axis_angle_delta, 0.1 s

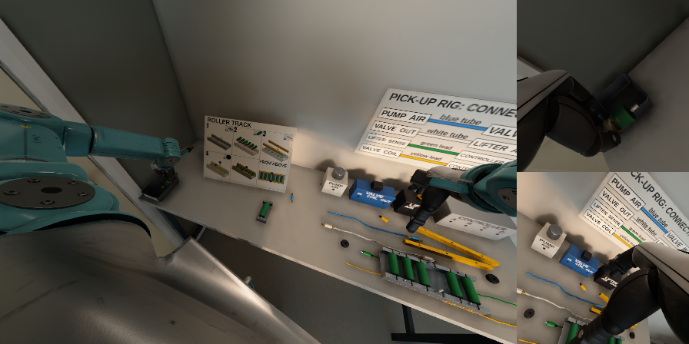R 459 -114 347, 0 0 -100, 100 0 0, 96, tips 15 -12 123, 21 106 124, 4 106 125. L 278 633 110, 0 0 -100, 22 -98 0, 9, tips 15 -30 124, 15 -63 125, 7 -45 63. Base. Head 35 47. Camera 102 46 667, 56 39 -73, 57 -82 0

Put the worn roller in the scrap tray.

right position: 0.0 0.0 0.0
left position: -1.6 4.9 -0.4; rotation: 0.18 -0.02 0.98 1.8; gripper: 0.0; thumb: 0.1 -1.0 -0.2; index: 0.2 1.0 -0.3; middle: 0.0 0.0 0.0
base: 0.0 0.0 0.0
